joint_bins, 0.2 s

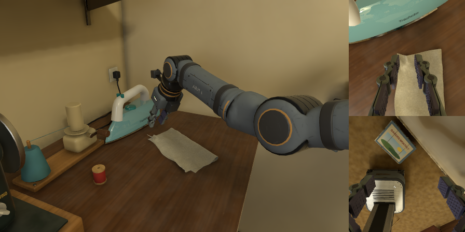R joints 25 0 90 0 -115 0, 532 -217 -21, 0 0 -100, 0 -100 0, 106. L joints 61 14 39 7 -68 1, 773 382 72, 52 11 -85, 21 -98 0, 28. Torso joints 593. Camera 76 600 406, 85 -34 -40, -37 -93 1

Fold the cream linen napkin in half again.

128 128 128 128 128 128 255 112 134 157 145 110 104 76 128
